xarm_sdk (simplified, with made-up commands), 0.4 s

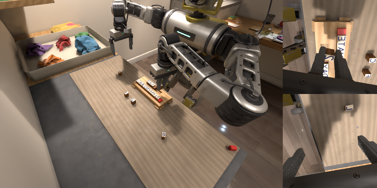R 280 -277 132, 0 0 -100, 100 1 0, 110. L 286 64 98, 0 0 -100, 98 -21 0, 19. Base. Camera 640 348 513, -43 -53 -73, -78 62 2
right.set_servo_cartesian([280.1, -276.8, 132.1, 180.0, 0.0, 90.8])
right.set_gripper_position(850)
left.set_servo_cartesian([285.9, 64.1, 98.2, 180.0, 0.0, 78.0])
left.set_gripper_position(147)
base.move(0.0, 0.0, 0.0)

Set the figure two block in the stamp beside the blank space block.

right.set_servo_cartesian([280.2, -276.7, 132.1, 180.0, 0.0, 90.8])
left.set_servo_cartesian([272.8, 35.9, 73.2, 179.9, -0.1, 89.2])
left.set_gripper_position(2)
base.move(-0.1, 0.0, 0.0)
